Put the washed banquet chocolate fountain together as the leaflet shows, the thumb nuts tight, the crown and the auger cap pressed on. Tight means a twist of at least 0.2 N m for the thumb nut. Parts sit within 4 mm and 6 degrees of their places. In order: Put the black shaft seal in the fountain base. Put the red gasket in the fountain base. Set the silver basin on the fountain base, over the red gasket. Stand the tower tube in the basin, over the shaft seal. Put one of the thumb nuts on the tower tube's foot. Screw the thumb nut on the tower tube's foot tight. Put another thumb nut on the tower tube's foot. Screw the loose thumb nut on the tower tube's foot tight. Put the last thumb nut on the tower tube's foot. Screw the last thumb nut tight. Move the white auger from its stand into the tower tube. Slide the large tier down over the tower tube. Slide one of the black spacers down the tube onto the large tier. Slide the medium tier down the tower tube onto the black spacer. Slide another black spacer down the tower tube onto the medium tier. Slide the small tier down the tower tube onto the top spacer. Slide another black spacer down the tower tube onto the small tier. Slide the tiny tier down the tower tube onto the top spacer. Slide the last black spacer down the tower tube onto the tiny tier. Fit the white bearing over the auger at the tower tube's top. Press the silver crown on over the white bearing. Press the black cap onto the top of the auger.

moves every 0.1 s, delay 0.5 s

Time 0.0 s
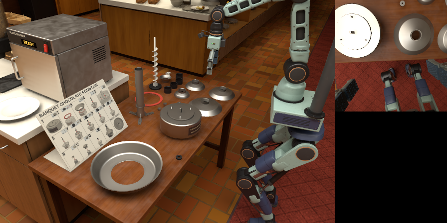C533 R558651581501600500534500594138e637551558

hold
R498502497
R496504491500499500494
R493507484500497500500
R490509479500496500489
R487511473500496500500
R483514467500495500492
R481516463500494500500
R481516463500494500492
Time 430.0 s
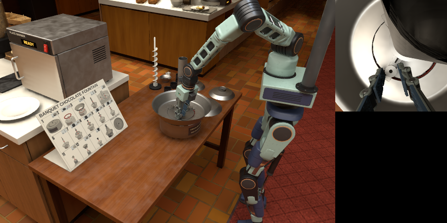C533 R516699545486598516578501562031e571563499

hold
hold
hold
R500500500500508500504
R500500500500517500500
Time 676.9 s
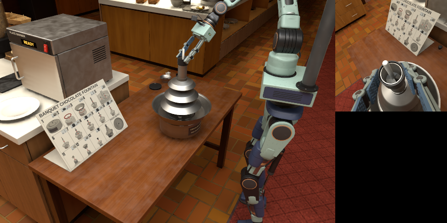C533 R520629562441571462447501585049e634536609

R500505500
R500506500
R500506500
R500505500
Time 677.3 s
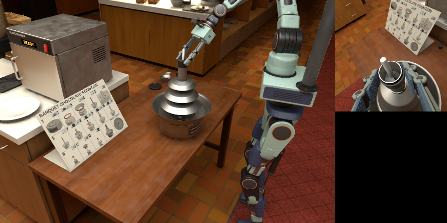C533 R520631562441571462447501584049e633536610

R500505500
R500506500
R500506500
R500506500
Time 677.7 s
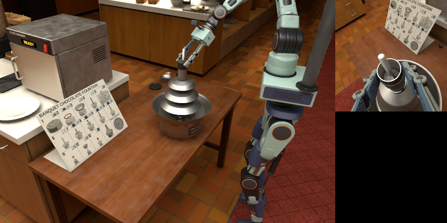C533 R520634562441571462447501584049e631537611

R500506500
R500505500
R500505500
R501506500
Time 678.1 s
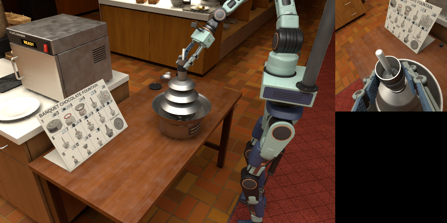C533 R520636562441571462447501585049e630538611

R500506500
R500505500
R500505501
R500506500
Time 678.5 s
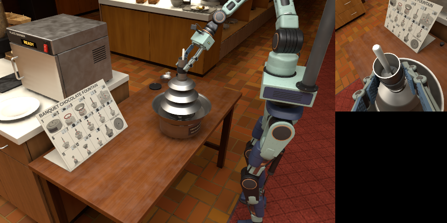C533 R520639562441571462447501585049e628539612

R500506500
R500505500
R500504500
R500503500
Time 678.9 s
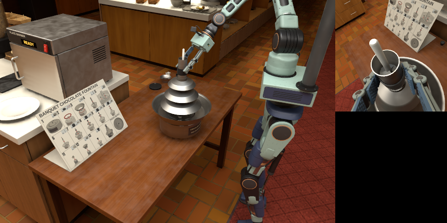C533 R520641562441571462447501585049e627540613

R500503500
R500503500
R500503500
R500502500
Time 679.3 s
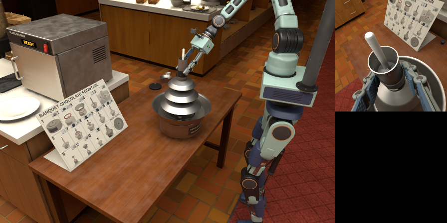C533 R520644562441571462447501585049e626541614

R500502500
R500504500
R500500500
hold
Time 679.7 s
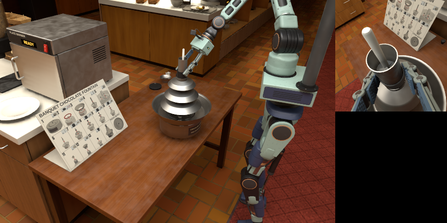C533 R520645562441571462447501585049e625541614

hold
hold
hold
hold
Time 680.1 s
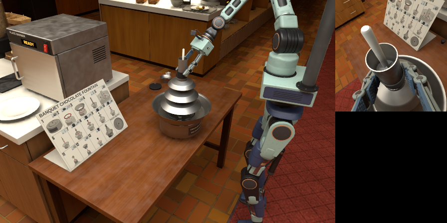C533 R520645562441571462447501585049e625541614

R500500500500500500522
hold
hold
hold
hold
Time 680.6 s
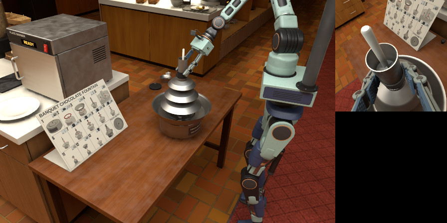C533 R520645562441571462447501585049e625541614

hold
R502499501
R504497502
R506494504
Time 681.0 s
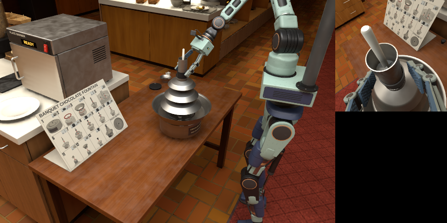C533 R520645562441571462447501585072e625541614

R508491506
R511488508
R514486510
R514485514500501500500
R512486517500502500500
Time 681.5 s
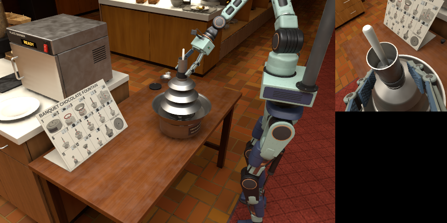C533 R521644563441571462447501585072e627541614

R507489522500504500500
R501493526499505500500
R495498530499507500500
R491503534500510500500
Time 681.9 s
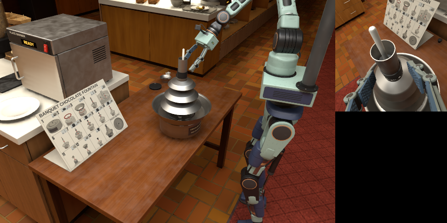C533 R527638567441571463447500585072e639540613

R491509536500512500500
R492515538500513500500
R495521539500513500500
R497525540501514500500
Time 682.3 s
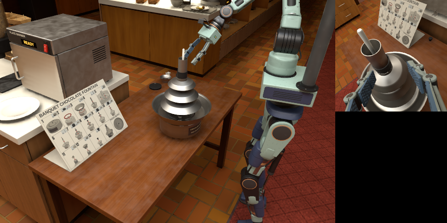C533 R528635578438571467454501589072e646541613

R499529539501515500500
R500532539501515499500
R501532538501515499500
R502532538501515500503
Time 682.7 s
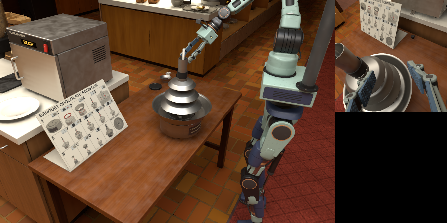C533 R525641595433571479471502596072e643541614

R502532535500514500500
R502533533500513499496
R501534532501512499500
R501534530501511499500
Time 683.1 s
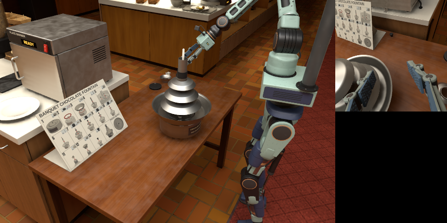C533 R524654611430571494493501600072e636544617

R502535528500510500500
R502535526501508500500
R502535525501508499500
R501535525500508499500e490529513
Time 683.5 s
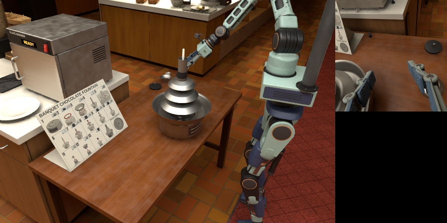C533 R525669626430571507512501599070e629551623

R501535526500508500500
R503536526500508500500
R502535523500508500500
R501533520501507500500
